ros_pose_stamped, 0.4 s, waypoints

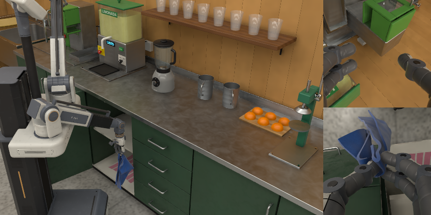R 398 189 587, -1 0 -100, -64 77 1, 0, tips 0 -4 145, 12 12 147, -12 11 146. L -43 848 1491, -11 82 -56, -56 42 72, 52, tips 0 36 145, 12 -34 147, -12 -34 146. Camera 628 -1809 2073, 2 87 -49, 100 -2 1
right_pose: {position: {x: 0.3977, y: 0.1890, z: 0.5865}, orientation: {x: 0.342, y: -0.940, z: -0.003, w: 0.002}}
right_gripper: {position: 0.0000}
right_thumb: {thumb_x: 0.0000, thumb_y: -0.0038, thumb_z: 0.1452}
right_index: {index_x: 0.0115, index_y: 0.0123, index_z: 0.1467}
right_middle: {middle_x: -0.0115, middle_y: 0.0115, middle_z: 0.1460}
left_pose: {position: {x: -0.0427, y: 0.8482, z: 1.4907}, orientation: {x: -0.284, y: 0.838, z: 0.458, w: 0.089}}
left_gripper: {position: 0.0524}
left_thumb: {thumb_x: 0.0000, thumb_y: 0.0355, thumb_z: 0.1454}
left_index: {index_x: 0.0115, index_y: -0.0344, index_z: 0.1469}
left_middle: {middle_x: -0.0115, middle_y: -0.0336, middle_z: 0.1461}

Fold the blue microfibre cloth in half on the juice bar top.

right_pose: {position: {x: 0.3979, y: 0.1897, z: 0.6088}, orientation: {x: 0.342, y: -0.940, z: -0.003, w: 0.002}}
right_thumb: {thumb_x: 0.0000, thumb_y: 0.0175, thumb_z: 0.1322}
right_index: {index_x: 0.0115, index_y: -0.0066, index_z: 0.1384}
right_middle: {middle_x: -0.0115, middle_y: -0.0052, middle_z: 0.1383}
left_pose: {position: {x: -0.0424, y: 0.8486, z: 1.5120}, orientation: {x: -0.284, y: 0.838, z: 0.458, w: 0.089}}
left_gripper: {position: 0.0527}
left_thumb: {thumb_x: 0.0000, thumb_y: 0.0360, thumb_z: 0.1451}
left_index: {index_x: 0.0115, index_y: -0.0339, index_z: 0.1461}
left_middle: {middle_x: -0.0115, middle_y: -0.0339, middle_z: 0.1461}
